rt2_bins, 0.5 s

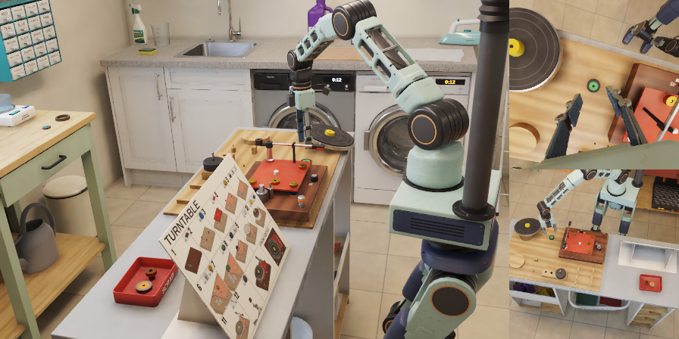R 513 -342 103, -3 0 -100, -64 77 2, 57. Base. Camera -154 1291 803, 43 -80 -42, -89 -45 -6

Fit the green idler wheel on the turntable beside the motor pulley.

0 128 126 107 131 125 128 150 128 128 128
